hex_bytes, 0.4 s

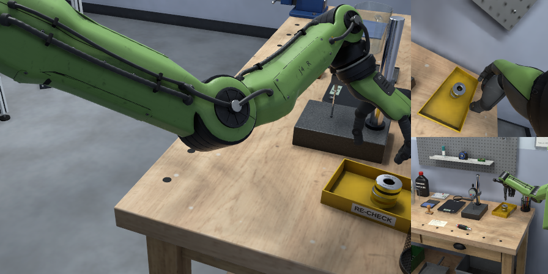R 309 460 725, 0 100 0, 85 0 -53, 60, tips 15 9 124, 21 84 126, 4 84 125, -12 85 122. Camera 605, 0 52 85, 100 0 0

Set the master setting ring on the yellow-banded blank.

done
